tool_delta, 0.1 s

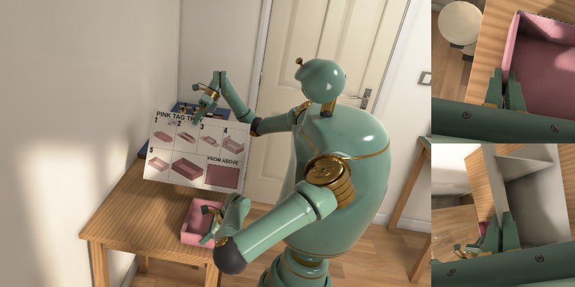R -34 584 1295, -43 81 -40, 14 49 86, 3. L 33 875 907, -50 86 9, 16 0 99, 6. Base. Camera 910, 4 46 89, 100 -9 0

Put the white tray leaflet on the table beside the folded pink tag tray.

R500500499500500501498 L500500499500500500494 B500500500
